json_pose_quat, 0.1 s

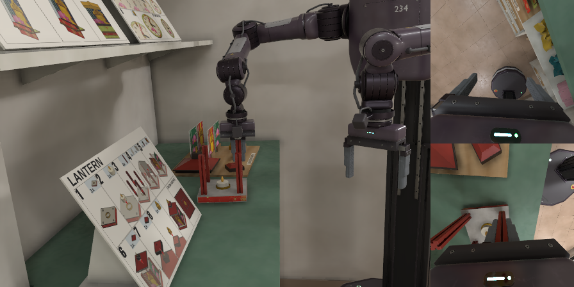R 424 -352 103, 0 0 -100, -68 74 0, 18. L 503 144 160, 0 0 -100, 0 -100 0, 110. Base. Camera 1336 541 479, -65 -72 -25, -73 68 -7
{"right": {"position": [0.424, -0.352, 0.103], "rotation": [0.002, 0.362, -0.932, 0.000], "gripper": 0.018}, "left": {"position": [0.503, 0.144, 0.160], "rotation": [0.000, -1.000, 0.000, 0.001], "gripper": 0.110}, "base": [0.000, 0.000, 0.000]}

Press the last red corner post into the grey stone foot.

{"right": {"position": [0.425, -0.352, 0.098], "rotation": [0.001, 0.363, -0.932, 0.000], "gripper": 0.000}}
